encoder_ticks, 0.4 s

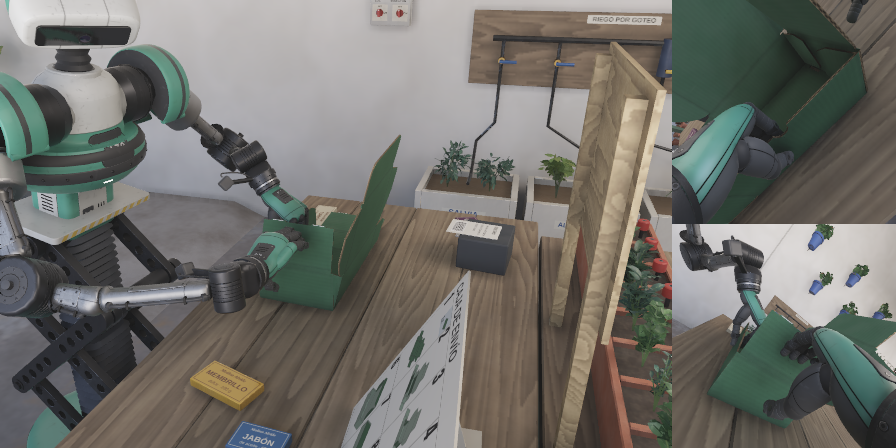R joints 42 24 -31 77 113 -73 -79, 509 -11 883, -3 69 -72, -4 72 69, 68, tips 15 5 125, 21 87 126, 4 90 125, -12 90 122, -28 92 108. L joints 17 47 -30 133 21 -79 41, 429 160 826, 2 2 -100, -99 15 -2, 0, tips 14 -40 123, 19 -53 125, 2 -50 124, -13 -47 121, -27 -50 110. Torso joints 230. Base. Camera 1005 -863 1406, -37 83 -41, 91 41 0
2522,2319,1697,2925,3335,1221,1145,68,15,5,125,21,87,126,4,90,125,-12,90,122,-28,92,108,2244,2584,1702,3558,2289,1150,2517,0,14,-40,123,19,-53,125,2,-50,124,-13,-47,121,-27,-50,110,230,0,0,2048

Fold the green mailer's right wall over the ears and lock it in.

2529,2256,1692,2858,3352,1221,1092,72,15,4,124,21,92,125,4,90,125,-12,90,122,-28,92,108,2241,2584,1700,3550,2290,1154,2517,0,13,-71,107,20,-34,115,6,-37,117,-12,-45,119,-27,-50,110,230,0,0,2048
